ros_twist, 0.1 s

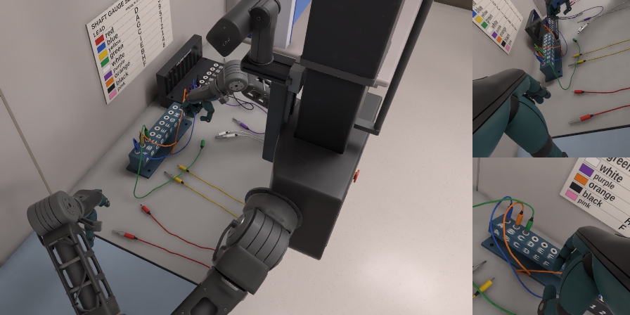R 440 -207 159, 5 13 -99, 99 10 6, 12, tips 17 28 106, 17 66 108, 6 43 74, -10 40 66. L 444 287 225, 0 0 -100, -34 94 0, 96, tips 15 12 123, 21 -106 124, 4 -106 125, -13 -107 122. Base. Camera -86 666 1148, 26 -60 -76, -90 -43 3

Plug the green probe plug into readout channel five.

right_twist: {linear: {x: -0.009, y: -0.057, z: -0.058}, angular: {x: -0.72, y: -0.07, z: 0.07}}
right_gripper: {position: 0.012}
right_thumb: {thumb_x: 0.000, thumb_y: 0.000, thumb_z: 0.000}
right_index: {index_x: 0.000, index_y: 0.000, index_z: 0.000}
right_middle: {middle_x: 0.000, middle_y: 0.000, middle_z: 0.000}
right_ring: {ring_x: 0.000, ring_y: 0.000, ring_z: 0.000}
left_twist: {linear: {x: 0.000, y: 0.000, z: 0.000}, angular: {x: 0.00, y: 0.00, z: 0.00}}
left_gripper: {position: 0.096}
left_thumb: {thumb_x: 0.000, thumb_y: 0.000, thumb_z: 0.000}
left_index: {index_x: 0.000, index_y: 0.000, index_z: 0.000}
left_middle: {middle_x: 0.000, middle_y: 0.000, middle_z: 0.000}
left_ring: {ring_x: 0.000, ring_y: 0.000, ring_z: 0.000}
cmd_vel: {linear: {x: 0.000, y: 0.000}, angular: {z: 0.00}}
